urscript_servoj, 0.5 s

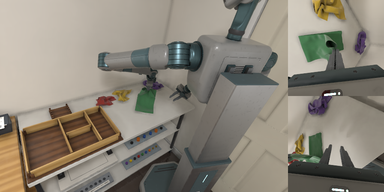R joints 0 9 -31 117 9 -76 -111, 494 -28 79, 47 33 -82, -43 -72 -54, 34. L joints 61 50 -97 125 30 -68 -18, 536 200 157, 45 -12 -89, 85 -24 46, 3. Torso joints 919. Base. Camera -566 563 855, 79 -24 -56, -21 -97 12
servoj([-0.0001, 0.1644, -0.5370, 2.0341, 0.1556, -1.3306, -1.9318]) # right
rq_move(187) # right
servoj([1.0683, 0.8694, -1.6944, 2.1777, 0.5291, -1.1789, -0.3086]) # left
rq_move(250) # left
set_torso([0.919])
set_base([0.000, 0.000, 0.0000])

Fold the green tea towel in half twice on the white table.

servoj([-0.0009, 0.1648, -0.5369, 2.0341, 0.1563, -1.3293, -1.9321]) # right
servoj([1.1936, 0.6869, -1.7170, 1.8239, 1.0158, -1.1865, -0.5725]) # left
rq_move(255) # left
